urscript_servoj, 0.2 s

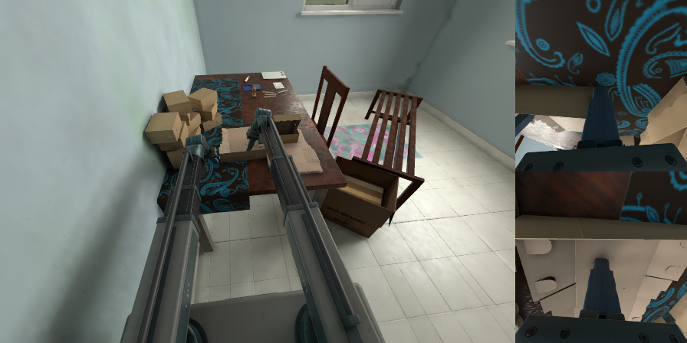R joints -3 180 204 17 -82 -1, 864 -51 16, 12 30 -95, -8 95 29, 0. L joints -1 83 122 10 -61 0, 770 122 36, 48 -16 -86, 2 98 -18, 0. Torso joints 513. Camera 42 -9 704, 69 -8 -72, -11 -99 0
servoj([-0.0605, 0.180, 0.204, 0.2977, -1.4278, -0.0237]) # right
rq_move(255) # right
servoj([-0.0157, 0.083, 0.122, 0.1795, -1.0699, -0.0045]) # left
rq_move(255) # left
set_torso([0.513])

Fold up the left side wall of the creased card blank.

rq_move(254) # right
servoj([0.0129, 0.107, 0.145, 0.2171, -1.1529, -0.0481]) # left
rq_move(254) # left
